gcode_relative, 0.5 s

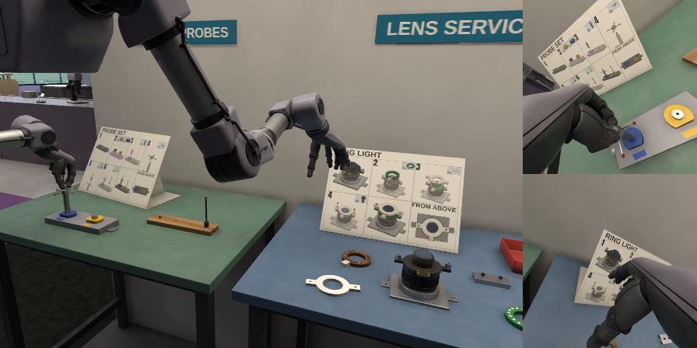R 584 -428 1120, 7 3 -100, 91 -41 5, 96, tips 15 -12 123, 26 105 124, 5 106 125, -16 106 122, -40 102 103. L 392 408 1016, -7 0 -100, -99 -10 7, 8, tips 15 -33 124, 21 -55 125, 5 -56 125, -12 -43 56, -28 -40 51. Base. Camera -449 -623 1399, 90 34 -28, 36 -93 2

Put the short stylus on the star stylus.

T2 G91 G1 X-3.4 Y-0.2 Z-0.2 A-0.1 B-0.1 C-55.5 S0.0
